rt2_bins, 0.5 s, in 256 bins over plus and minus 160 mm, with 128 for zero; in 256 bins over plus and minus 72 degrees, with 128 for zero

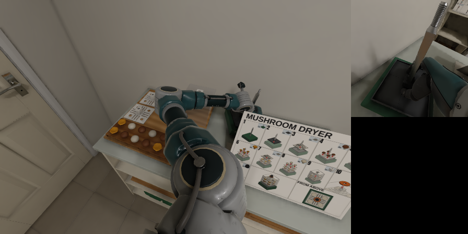R -84 -731 77, 11 -40 -91, -95 -32 2, 45, tips 15 17 125, 24 77 125, 6 77 125, -10 41 61, -22 40 56. Base. Head -68 45. Camera 81 -82 612, 26 -65 -71, -93 -37 0

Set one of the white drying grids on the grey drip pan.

0 127 130 142 128 128 128 132 128 128 128 128 128 128 128 128 128 128 127 131 128 127 129 128 128 128 128 128
